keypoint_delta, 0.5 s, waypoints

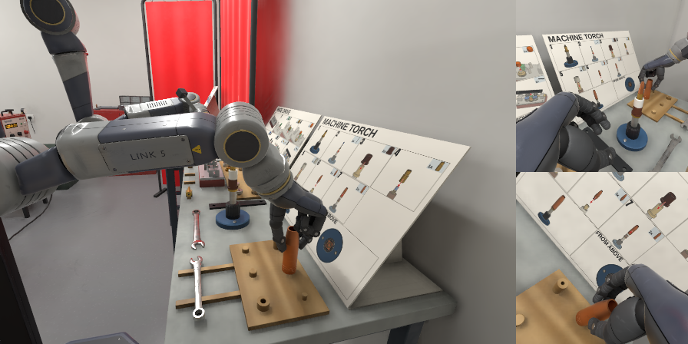R 70 260 382, 0 100 0, 86 0 51, 20, tips 16 28 125, 24 62 126, 7 64 126, -10 42 57, -22 41 52. L -120 177 707, 3 74 -67, -96 20 18, 25, tips 15 -27 124, 23 -67 126, 6 -67 126, -10 -40 66, -21 -40 59. Base. Camera 328, 1 32 95, 100 -4 0

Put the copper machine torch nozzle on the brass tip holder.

R500495499513500508487500493t501513497i499494499m499494498r500501499l500501499 L500500500t500501500r500500500l500500500 B500500500
